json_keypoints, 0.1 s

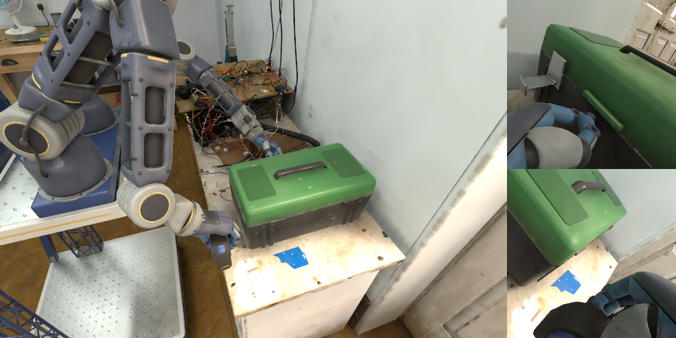R 503 -378 192, 0 0 -100, 100 5 0, 26, tips 12 19 104, 17 57 106, 4 58 104, -11 58 102. L 738 -77 114, -34 -85 -40, -94 31 14, 0, tips 28 -66 80, 24 -89 104, 4 -34 54, -9 -32 50. Camera 480 -718 688, 22 72 -65, 95 -30 -1
{"right": {"points": [502.6, -378.7, 312.3, 479.4, -379.4, 192.3, 525.7, -377.0, 192.3], "thumb": [12.3, 18.7, 104.5], "index": [17.0, 57.4, 105.6], "middle": [3.6, 57.8, 104.4], "ring": [-10.8, 57.5, 102.2]}, "left": {"points": [779.3, 25.1, 162.0, 728.7, -73.9, 115.7, 747.5, -80.2, 112.8], "thumb": [27.9, -65.8, 79.5], "index": [23.7, -89.4, 104.1], "middle": [4.4, -34.1, 53.5], "ring": [-8.7, -31.9, 49.5]}}

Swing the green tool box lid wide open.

{"right": {"points": [502.7, -378.6, 313.0, 486.8, -379.0, 193.0, 518.3, -377.4, 193.0], "thumb": [12.8, 45.8, 95.4], "index": [17.0, 38.9, 99.4], "middle": [3.9, 50.9, 101.8], "ring": [-10.3, 52.4, 100.9]}, "left": {"points": [780.0, 23.2, 163.6, 729.6, -75.8, 117.2, 748.3, -82.1, 114.3], "thumb": [28.2, -66.0, 79.7], "index": [24.0, -92.5, 101.9], "middle": [4.4, -34.3, 54.1], "ring": [-8.8, -31.0, 50.1]}}
